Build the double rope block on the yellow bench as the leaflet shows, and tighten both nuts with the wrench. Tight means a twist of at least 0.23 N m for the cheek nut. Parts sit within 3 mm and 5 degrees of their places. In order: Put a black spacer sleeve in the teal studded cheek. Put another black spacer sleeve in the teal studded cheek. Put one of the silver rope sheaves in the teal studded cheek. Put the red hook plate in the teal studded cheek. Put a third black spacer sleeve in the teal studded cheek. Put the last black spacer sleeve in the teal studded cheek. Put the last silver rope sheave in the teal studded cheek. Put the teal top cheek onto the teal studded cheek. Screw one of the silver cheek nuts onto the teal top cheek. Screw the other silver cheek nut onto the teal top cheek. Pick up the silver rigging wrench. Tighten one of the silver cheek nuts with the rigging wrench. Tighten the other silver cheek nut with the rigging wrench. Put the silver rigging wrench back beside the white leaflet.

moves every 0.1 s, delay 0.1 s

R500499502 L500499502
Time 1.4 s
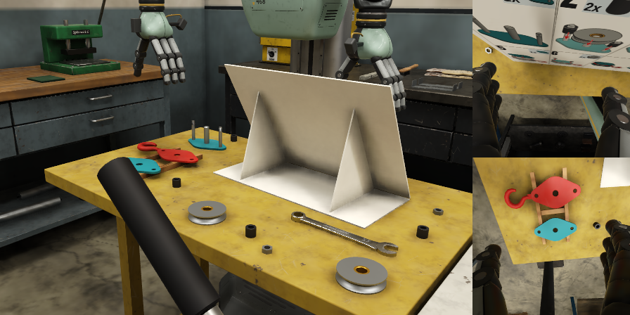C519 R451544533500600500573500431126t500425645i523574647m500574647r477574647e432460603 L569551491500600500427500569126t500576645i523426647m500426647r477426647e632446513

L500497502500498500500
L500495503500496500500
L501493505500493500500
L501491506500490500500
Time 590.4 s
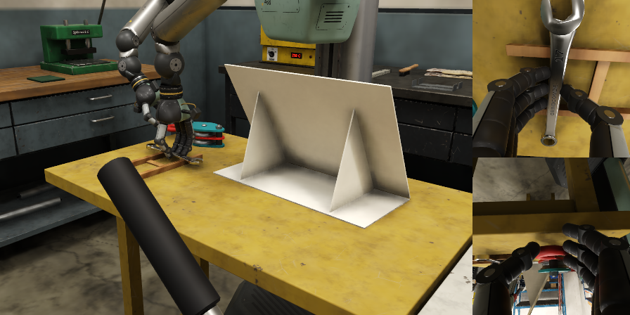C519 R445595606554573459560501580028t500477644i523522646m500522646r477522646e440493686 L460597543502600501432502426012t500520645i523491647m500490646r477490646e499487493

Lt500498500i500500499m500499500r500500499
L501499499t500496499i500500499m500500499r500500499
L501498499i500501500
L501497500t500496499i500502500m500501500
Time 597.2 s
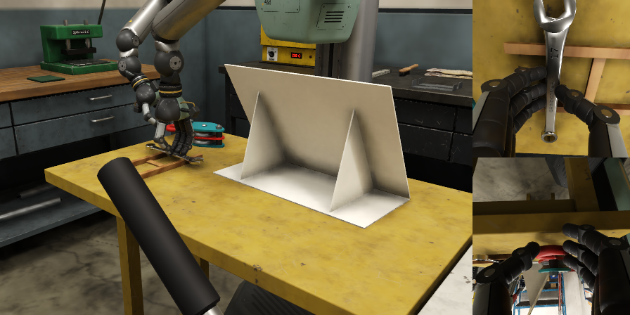C519 R445595606554573459560501580028t500477644i523522646m500522646r477522646e440493686 L459596543501600501432501427014t500516643i523483646m500484646r477485646e499487493

hold
Lm500497500
Lt500501500
hold
hold
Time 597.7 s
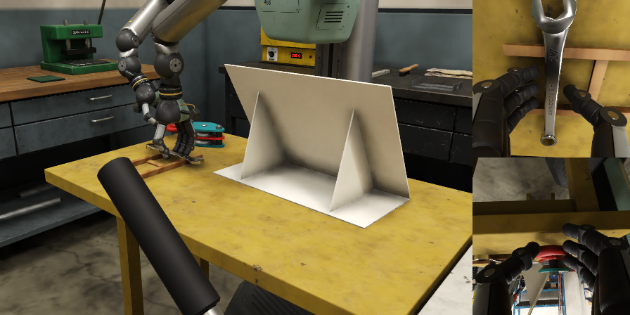C519 R445595606554573459560501580028t500477644i523522646m500522646r477522646e440493686 L459597543501600501432502427030t500525645i523477646m500477646r477477646e499487493

R501499500 L501497499
R500498501 L501495500500499500500
R499497502 L502495500500498500500
R499497502 L502495500500498500500
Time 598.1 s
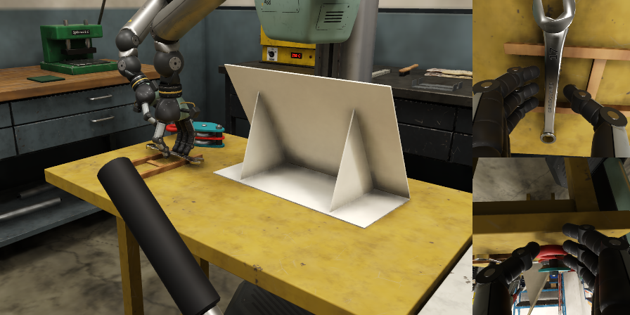C519 R444594607554573459560501580028t500477644i523522646m500522646r477522646e440493686 L459596543501600501433502426030t500525645i523477646m500477646r477477646e499487493

hold
hold
hold
R501499499 Lt500504500i500496500m500497500r500497500
Lt500507500i500493500m500493500r500493500
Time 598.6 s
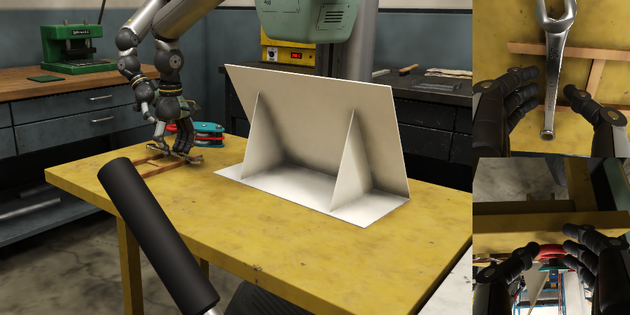C519 R444594607554573459560501580028t500477644i523522646m500522646r477522646e440492686 L459595543501600501434502425030t500525645i523477646m500477646r477477646e499486492

Lt500510500i500490500m500490500r500490500
Lt500512500i500489500m500489500r500489500
Lt500512500i500488500m500488500r500488500
Lt500513500i500488500m500488500r500488500
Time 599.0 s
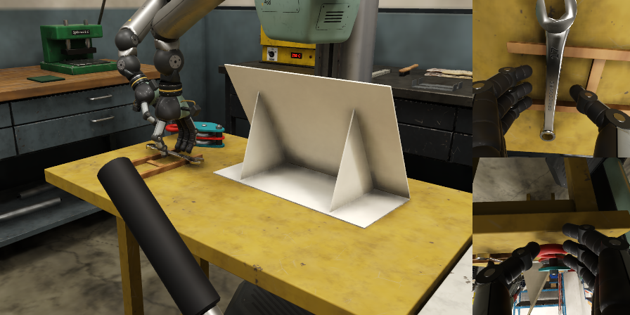C519 R444594607554573459560501580028t500477644i523522646m500522646r477522646e440492686 L459595543501600501434502425050t500535645i523467646m500467646r477466646e499486492

Lt500513500i500488500m500488500r500488500
Lt500513500i500488500m500488500r500488500
Lt500513500i500488500m500488500r500488500
Lt500496500i500505500m500505500r500505500
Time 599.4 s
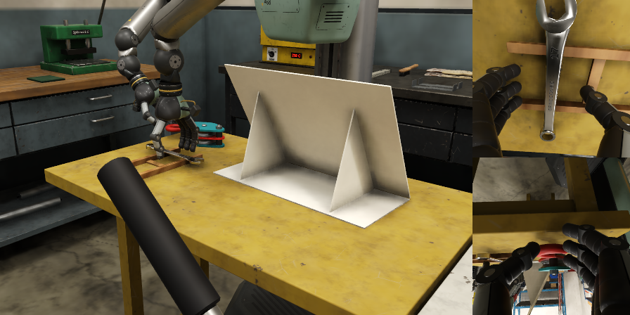C519 R444594607554573459560501580028t500477644i523522646m500522646r477522646e440492686 L459595543501600501434502425078t500548645i523453647m500452646r477452647e499486492

Lt500489500i500512500m500512500r500512500
Lt500486500i500512500m500512500r500512500
Lt500490500i500509500m500510500r500509500
Li500509500m500509500r500509500
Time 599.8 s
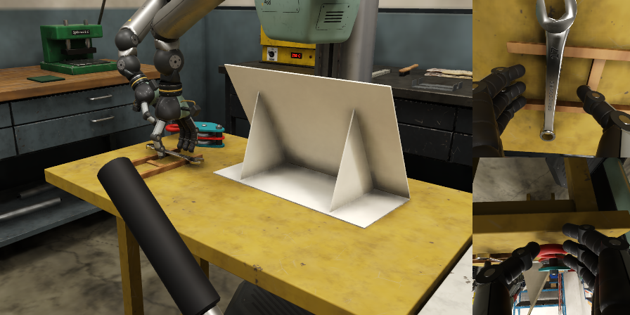C519 R444594607554573459560501580028t500477644i523522646m500522646r477522646e440492686 L459595543501600501434502425063t500541645i523461647m500461647r477461647e499486492

Lt500494500i500511500m500511500r500510500
Lt500491500i500512500m500512500r500512500
Lt500489500i500511500m500511500r500512500
Lt500488500i500505500m500505500r500505500
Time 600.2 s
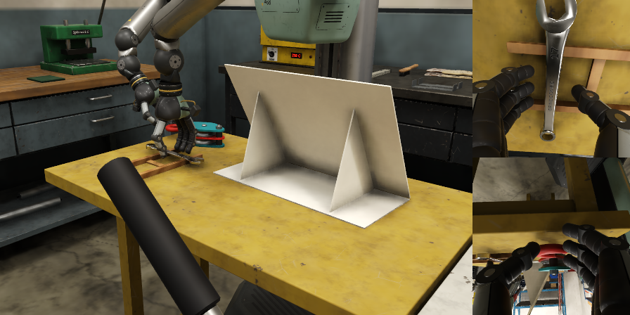C519 R444594607554573459560501580028t500477644i523522646m500522646r477522646e440492686 L459595543501600501434502425044t500534645i523472647m500473647r477472647e499486492

Lt500494500i500504500m500504500r500505500
Lt500494499
Li500503499m500503499r500504499
Lt500498500i500501500m500501500r500501500
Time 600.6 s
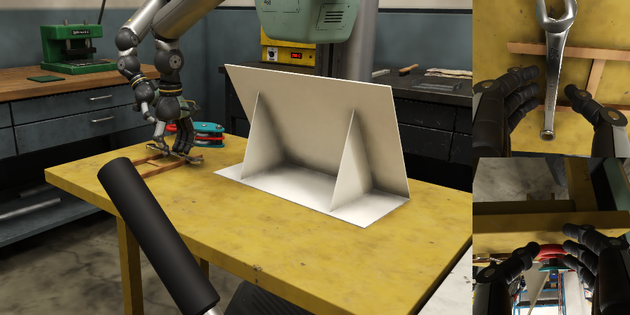C519 R444594607554573459560501580028t500477644i523522646m500522646r477522646e440492686 L459595543501600501434502425029t500525645i523478647m500478646r477478647e499486492

Lt500499500
Lt500499500
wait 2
L501501500
L501503500
L501504500
L502504500
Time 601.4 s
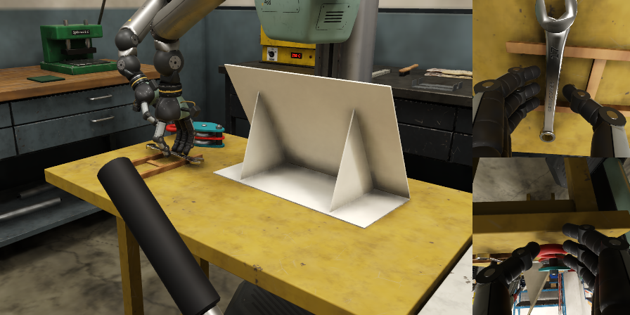C519 R444594607554573459560501580028t500477644i523522646m500522646r477522646e440492686 L459596543501600501434502425028t500523645i523478647m500478647r477478647e499487493

hold
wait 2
Lt500496500i500504500m500503500r500504500
Lt500495500i500505500m500505500r500505500
L501500499500499500500t500495500i500505500m500505500r500505500
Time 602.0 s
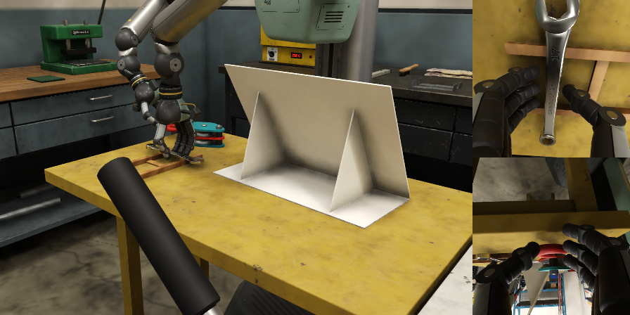C519 R444594607554573459560501580028t500477644i523522646m500522646r477522646e440492686 L459597543501600501434502425027t500523645i523479647m500479647r477479647e499488493

Lt500495500i500505500m500505500r500506500
Lt500495500i500505500m500505500r500505500
L501499500t500495500i500505500m500505500r500506500
Lt500500499i500501500m500505500r500501500
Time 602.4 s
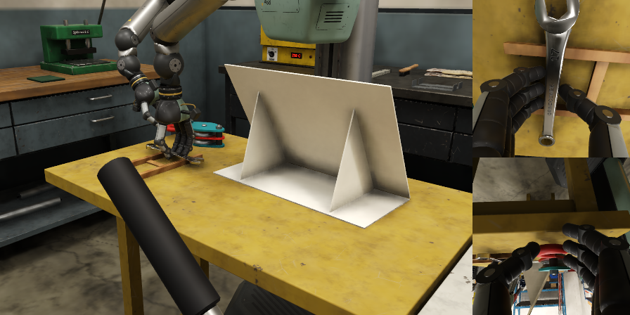C519 R444594607554573459560501580028t500477644i523522646m500522646r477522646e440492686 L459597543502600501434502425016t500518645i523484647m500484647r477485647e499488493

Lt500495498i500503499m500502499r500503499
Lt500490496i500505498m500504498r500505498
Lt500485494i500507497m500505497r500507497
hold
Lm500506497r500507497
Lm500506498
hold
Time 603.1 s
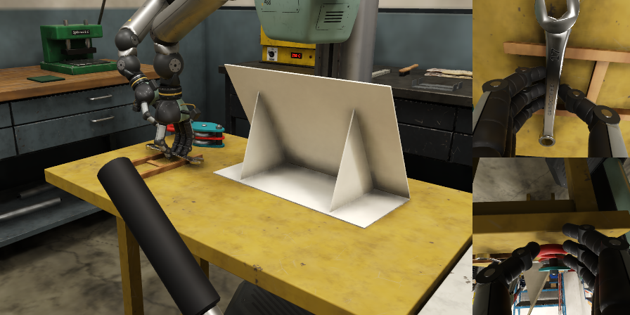C519 R444594607554573459560501580028t500477644i523522646m500522646r477522646e440492686 L459597543502600501434502425013t500517645i523486647m500486646r477486647e499488493

hold
L502498500
L502497500
L501496500
L501496500
